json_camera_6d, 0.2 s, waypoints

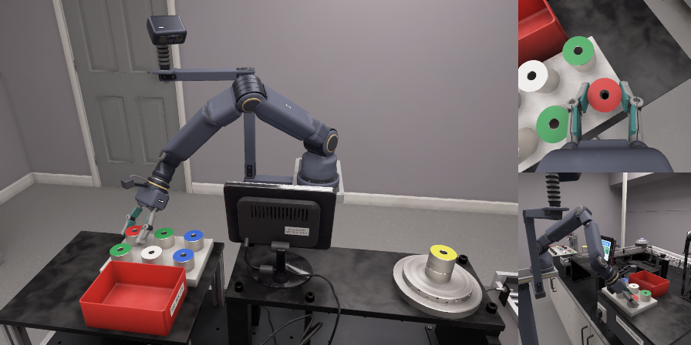R -331 166 969, -39 91 -15, -80 -26 54, 49. Camera 565, -1 -90 -43
{"arm": {"position": [-0.331, 0.166, 0.969], "rotation": [-0.452, -0.332, -0.828, -0.801, -0.258, 0.540], "gripper": 0.049}}

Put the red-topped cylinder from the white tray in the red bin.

{"arm": {"position": [-0.331, 0.158, 0.966], "rotation": [-0.452, -0.331, -0.828, -0.800, -0.260, 0.540], "gripper": 0.036}}
